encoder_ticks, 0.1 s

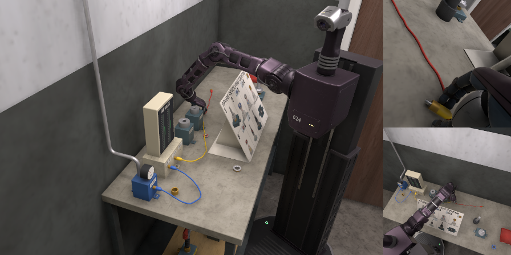R joints -16 100 -52 68 -55 70 -15, 100 -606 17, 2 -6 -100, -90 44 -4, 22, tips 13 22 104, 20 57 105, 6 57 105, -8 34 56, -18 33 51. Torso joints 702. Base. Camera 1087 481 878, -55 -63 -54, -76 65 1
1867,3189,1456,2824,1424,2842,1878,22,13,22,104,20,57,105,6,57,105,-8,34,56,-18,33,51,702,0,0,2048

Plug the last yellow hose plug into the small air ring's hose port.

1868,3181,1472,2813,1409,2855,1877,22,13,22,105,20,57,105,6,57,105,-8,34,56,-18,33,50,702,0,0,2048
